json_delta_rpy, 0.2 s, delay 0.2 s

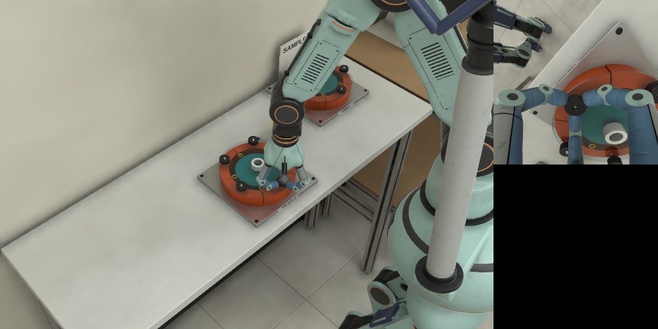R 318 150 894, 0 0 -100, 100 9 0, 21, tips 0 -19 132, 16 9 132, -16 9 132. Base. Camera -186 945 1932, 42 -55 -72, -79 -61 1

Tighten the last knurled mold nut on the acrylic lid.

{"arm": {"position": {"x": 0.0, "y": 0.0, "z": -0.4}, "rotation": {"roll": 0.4, "pitch": -0.3, "yaw": -23.1}, "grip": 0.04}}
